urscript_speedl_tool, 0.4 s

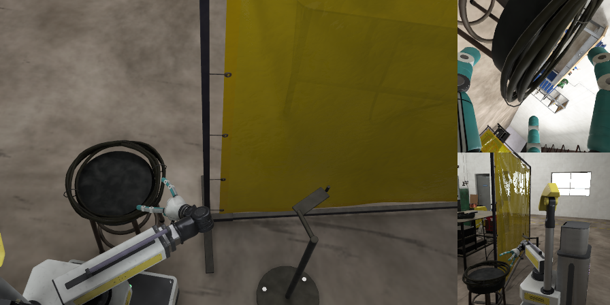R -220 1739 853, -73 46 51, -37 -89 26, 142, tips 0 -82 146, 71 41 146, -71 41 146. Camera 2379, 3 85 53, 100 -3 0

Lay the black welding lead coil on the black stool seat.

speedl(in_tool([0.000, 0.064, -0.033, 0.00, 0.00, 0.00]), a=5)
rq_move(0)
set_thumb([0.000, 0.000, 0.000])
set_index([0.000, 0.000, 0.000])
set_middle([0.000, 0.000, 0.000])
